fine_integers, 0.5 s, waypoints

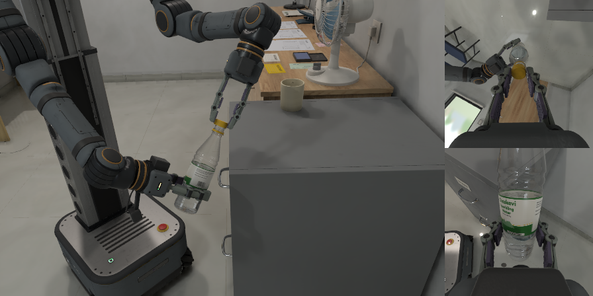R 560 -3 26, 24 79 -56, 97 -21 13, 54. L 561 90 180, 0 -57 -82, 70 58 -41, 30. Camera 1086 -399 536, -63 58 -52, 69 72 -4
56020,-338,2557,-18191,-15810,-10846,5431,56083,8992,18009,10645,25930,-8108,2998

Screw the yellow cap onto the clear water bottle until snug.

56120,-22,2958,-18057,-15857,-10959,4484,55989,9405,18574,10629,25887,-8203,0
